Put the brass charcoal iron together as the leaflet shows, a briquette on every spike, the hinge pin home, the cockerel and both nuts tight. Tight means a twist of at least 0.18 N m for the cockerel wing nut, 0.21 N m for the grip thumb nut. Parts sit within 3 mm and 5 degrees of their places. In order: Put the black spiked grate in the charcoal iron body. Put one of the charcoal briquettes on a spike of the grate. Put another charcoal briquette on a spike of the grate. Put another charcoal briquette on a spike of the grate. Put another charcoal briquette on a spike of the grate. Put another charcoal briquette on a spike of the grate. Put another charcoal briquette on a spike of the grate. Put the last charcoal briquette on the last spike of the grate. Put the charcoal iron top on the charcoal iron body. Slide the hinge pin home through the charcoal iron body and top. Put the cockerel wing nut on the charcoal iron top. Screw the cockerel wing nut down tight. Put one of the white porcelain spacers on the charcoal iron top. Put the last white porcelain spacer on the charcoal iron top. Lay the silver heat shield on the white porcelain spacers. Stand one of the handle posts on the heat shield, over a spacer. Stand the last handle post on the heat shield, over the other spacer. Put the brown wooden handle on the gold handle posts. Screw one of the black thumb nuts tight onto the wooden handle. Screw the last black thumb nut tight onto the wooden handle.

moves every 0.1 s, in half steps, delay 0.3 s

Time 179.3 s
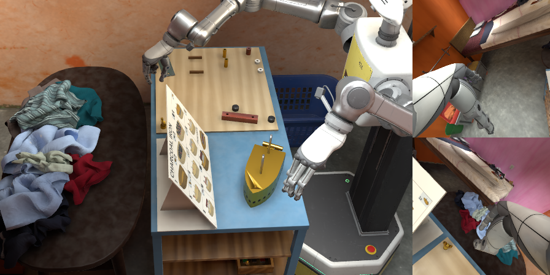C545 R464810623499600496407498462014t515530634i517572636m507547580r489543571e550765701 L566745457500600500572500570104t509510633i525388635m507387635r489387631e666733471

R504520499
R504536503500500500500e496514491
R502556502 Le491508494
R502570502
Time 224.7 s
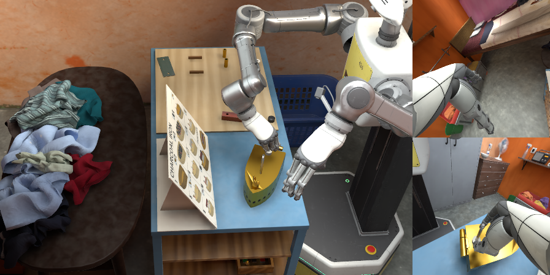C545 R564827567526594522561501421020t514526634i516576635m507547580r489543571e547767659 L566745457500600500572500570104t509510633i525388635m507387635r489387631e665734470

R502466523500502498500
R503478539e498486532
R503490558500502500500e498486553
R503496576500504500500e498492573
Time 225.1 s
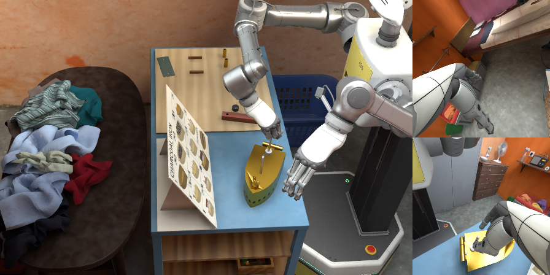C545 R564814567526594522561502421020t514526634i516576635m507547580r489543571e547760660 L566745457500600500572500570104t509510633i525388635m507387635r489387631e665734470

R502498592500506500500e501498590
R502500602500506498500e506500597
R502500604500506498500e512496596
R502498604502506500500
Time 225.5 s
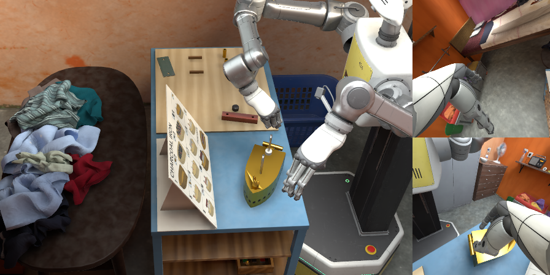C545 R564811578526594521559501420020t514526634i516576635m507547580r489543571e547756672 L566745457500600500572500570104t509510633i525388635m507387635r489387631e665733470

R502498602502506500500
R504498603502504498500
R504500605502504498500e535498594
R502500606500506500500e541492592
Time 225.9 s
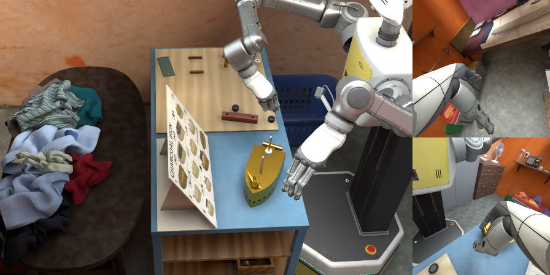C545 R564811599527594519555501417020t514526634i516576635m507547580r489543571e549755694 L566745457500600500572500570104t509510633i525388635m507387635r489387631e665734470

R502500604500506500500e546494588
R502498604502506498500e549496583
R502498604502504498500
R502500604502504498500
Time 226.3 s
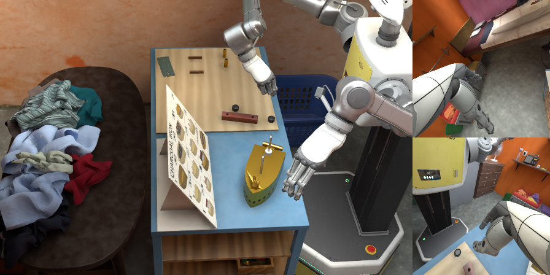C545 R565811621528594518552501415020t514526634i516576635m507547580r489543571e557754715 L566745457500600500572500570104t509510633i525388635m507387635r489387631e665733470

R502500604502506500500
R502498604502506500500e566492568
R502498604500504500500e569488562
R502498604500504498500
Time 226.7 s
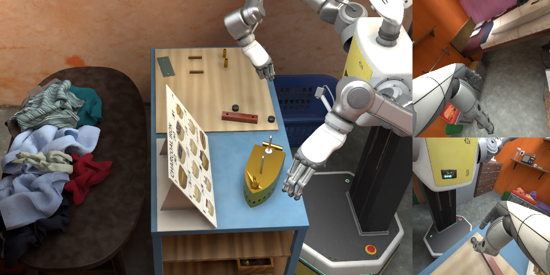C545 R565811642529594517548501413020t514526634i516576635m507547580r489543571e569754733 L566745457500600500572500570104t509510633i525388635m507387635r489387631e665733470

R502500604502506498500
R502502604502506498500
R502508604502506500500
R502518604502504500500
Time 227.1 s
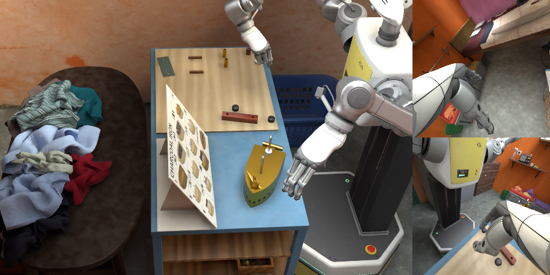C545 R565811663529594516545501411020t514526634i516576635m507547580r489543571e584752747 L566745457500600500572500570104t509510633i525388635m507387635r489387631e665734470

R502532604502504500500e554498527
R500550604502506500500e550502524
R500564604502506500500e543508521
R500574602502504500500e528512514
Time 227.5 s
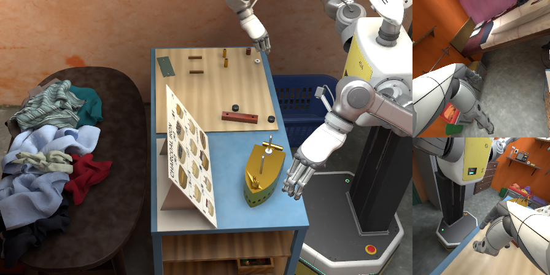C545 R566813685530594515540501409020t514526634i516576635m507547580r489543571e599751757 L566745458500600500572500570104t509510633i525388635m507387635r489387631e665734470

R502580596502504500500
R503582580502504500500
R502582564
R502574543502502500500
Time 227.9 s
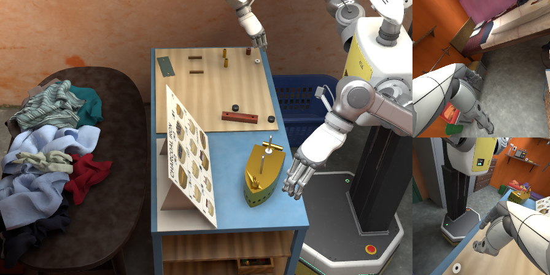C545 R566825706531594513537501407020t514526634i516576635m507547580r489543571e609752761 L566744458500600500572500570104t509510633i525388635m507387635r489387631e665733470

R501562525
R502544511
R502528502
R502514500
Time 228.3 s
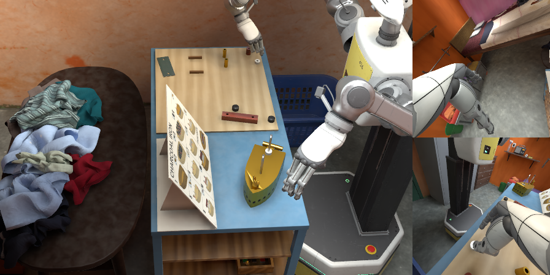C545 R566842719532594513534501406020t514526634i516576635m507547580r489543571e610757762 L566744458500600500572500570104t509510633i525388635m507387635r489387631e665733470

hold
R500500500
hold
hold
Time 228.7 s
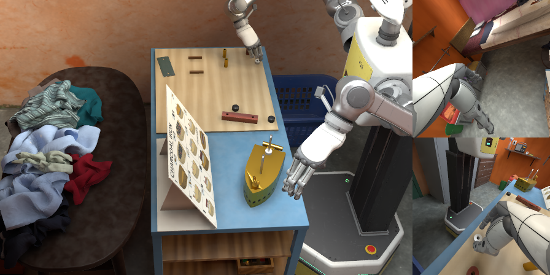C545 R566849720532594513534502406020t514526634i516576635m507547580r489543571e608760762 L566744458500600500572500570104t509510633i525388635m507387635r489387631e665733470

hold
hold
R502498498
hold
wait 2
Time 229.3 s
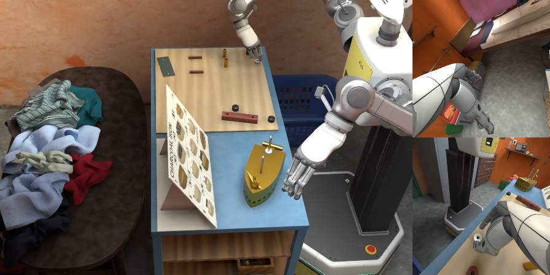C545 R566849720531594513534502406020t514526634i516576635m507547580r489543571e608760762 L566744458500600500572500570104t509510633i525388635m507387635r489387631e665733470

R502512498t500499500i500501500
R502524498
R502528498
R502526500
R502516498
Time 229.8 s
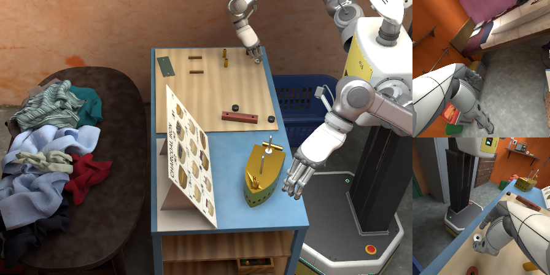C545 R566850720531594513534502406020t514526634i516576635m507547580r489543571e608760762 L566744458500600500572500570104t509510633i525388635m507387635r489387631e665733470

hold
hold
R502500500t500503500i500498500
Rt500500501i500500501
